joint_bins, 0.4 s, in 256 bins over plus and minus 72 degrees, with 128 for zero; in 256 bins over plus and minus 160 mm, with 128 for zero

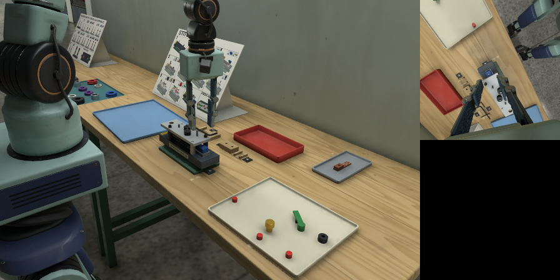R joints -26 19 -29 125 14 39 93, 411 7 148, 0 0 -100, -97 25 0, 40. Torso joints 430. Base. Camera -107 -693 522, 55 71 -45, 79 -61 1

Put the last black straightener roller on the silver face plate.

152 133 126 122 132 131 99 75 128 128 128 128
